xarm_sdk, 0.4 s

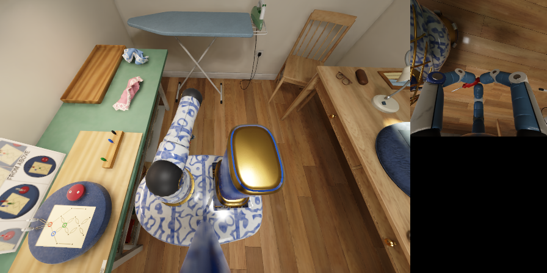R 64 -403 502, 0 0 -100, -35 -94 0, 12, tips 0 -15 133, 11 5 132, -13 7 133. Base. Head -92 63. Camera -62 88 1524, -1 -45 -89, -100 3 0
arm.set_servo_cartesian([64.1, -402.8, 502.2, -179.9, 0.2, -20.5])
arm.set_gripper_position(69)
arm.move_thumb(0.0, -15.3, 132.8)
arm.move_index(10.5, 5.0, 132.1)
arm.move_middle(-12.5, 7.0, 132.7)
base.move(0.0, 0.0, 0.0)
head.move(-91.7, 63.0)

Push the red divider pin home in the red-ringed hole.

arm.set_servo_cartesian([69.6, -434.5, 558.6, -180.0, 0.2, -17.6])
arm.set_gripper_position(0)
arm.move_thumb(0.0, -13.6, 130.8)
arm.move_index(10.2, 4.7, 132.4)
arm.move_middle(-10.4, 3.6, 130.7)
base.move(0.1, 0.0, 0.0)
